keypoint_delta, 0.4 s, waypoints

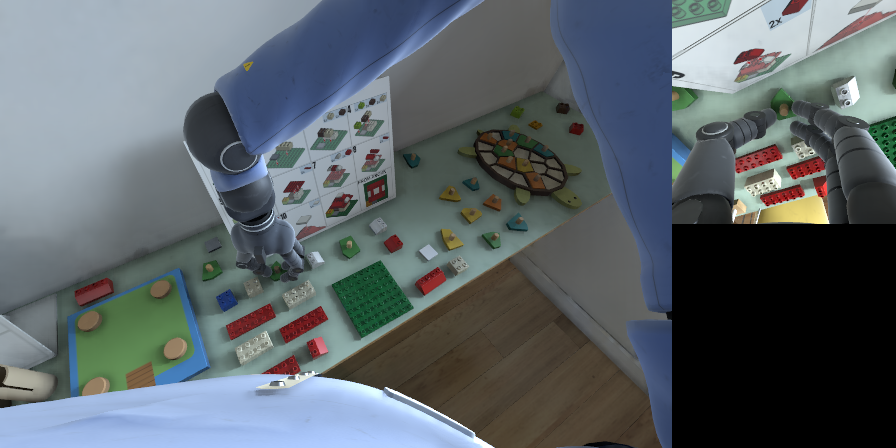R -131 576 285, 0 100 -1, 100 0 3, 18, tips 0 -21 176, 15 19 178, -15 19 178. Base. Camera 609, 0 82 58, 100 0 0

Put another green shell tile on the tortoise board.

R500500500509501500492501499t500503500i500496500m500495500 B500500500
